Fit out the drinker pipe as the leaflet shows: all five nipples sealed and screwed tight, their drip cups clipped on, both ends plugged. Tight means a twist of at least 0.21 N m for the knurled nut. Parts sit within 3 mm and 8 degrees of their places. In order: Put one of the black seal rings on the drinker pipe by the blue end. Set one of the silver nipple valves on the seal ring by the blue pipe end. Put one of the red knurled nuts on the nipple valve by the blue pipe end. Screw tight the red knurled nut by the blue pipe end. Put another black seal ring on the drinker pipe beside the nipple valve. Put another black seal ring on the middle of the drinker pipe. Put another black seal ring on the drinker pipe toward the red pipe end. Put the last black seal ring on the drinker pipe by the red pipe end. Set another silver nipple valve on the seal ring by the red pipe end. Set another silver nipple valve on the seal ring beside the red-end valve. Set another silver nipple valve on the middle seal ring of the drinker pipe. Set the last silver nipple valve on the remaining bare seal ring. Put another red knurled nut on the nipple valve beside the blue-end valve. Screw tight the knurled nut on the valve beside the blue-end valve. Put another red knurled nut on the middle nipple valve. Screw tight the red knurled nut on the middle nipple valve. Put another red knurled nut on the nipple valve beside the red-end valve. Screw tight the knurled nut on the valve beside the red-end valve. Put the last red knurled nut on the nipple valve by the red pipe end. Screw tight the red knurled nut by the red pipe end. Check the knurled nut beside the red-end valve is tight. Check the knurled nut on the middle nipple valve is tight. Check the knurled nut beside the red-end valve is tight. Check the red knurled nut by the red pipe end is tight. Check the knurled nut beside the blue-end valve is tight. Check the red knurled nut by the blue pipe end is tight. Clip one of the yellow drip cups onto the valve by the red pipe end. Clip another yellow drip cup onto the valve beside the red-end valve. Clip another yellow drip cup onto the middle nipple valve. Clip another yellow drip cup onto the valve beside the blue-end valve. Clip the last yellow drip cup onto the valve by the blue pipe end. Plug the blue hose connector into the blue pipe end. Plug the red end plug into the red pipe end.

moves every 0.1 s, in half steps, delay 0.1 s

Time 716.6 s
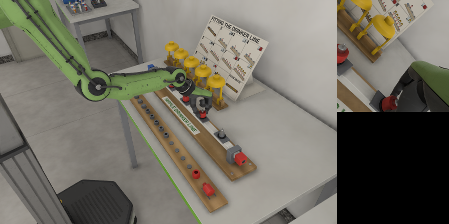C539 R527673454510598482587500550012t514528624i515564625m507545563r490543556e443605412

R501498497515526508500
R501498497516528505500
R501500497516528505500
R501500497518526505500
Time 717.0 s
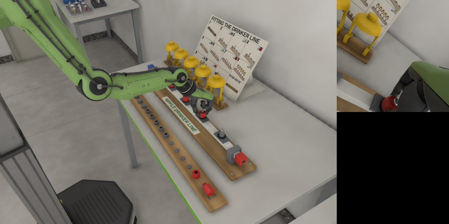C539 R527673454502600492595500533012t514528624i515564625m507545563r490543556e444605411

R499500498518526503500
R499500498518526503500
R499500498520526502500
R499500498520526502500
